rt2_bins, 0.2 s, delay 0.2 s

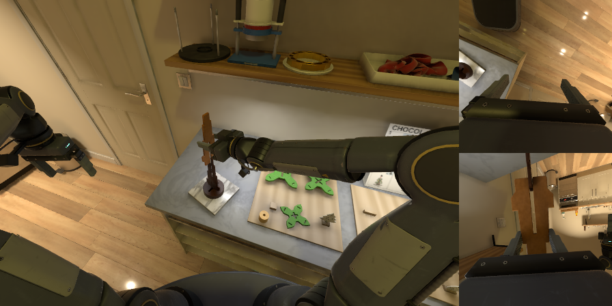R 513 62 1181, 63 71 -31, -75 67 0, 52. L 399 463 1161, 0 0 -100, 0 100 0, 110. Base. Camera 54 -1 1579, 70 -2 -71, -3 -100 0

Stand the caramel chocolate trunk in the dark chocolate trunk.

0 128 128 125 128 128 128 145 128 128 125 128 128 128 0 128 128 128
